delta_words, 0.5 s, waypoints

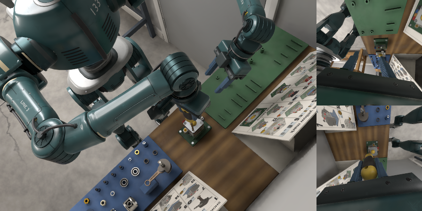R -49 651 271, 0 100 0, -78 0 63, 33. L 28 728 400, -55 81 -20, 35 0 -94, 60. Base. Camera 888, -18 89 41, 98 20 0

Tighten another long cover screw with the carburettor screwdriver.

R down 2 near 4 cw 64 close 33 L right 0 B500500500
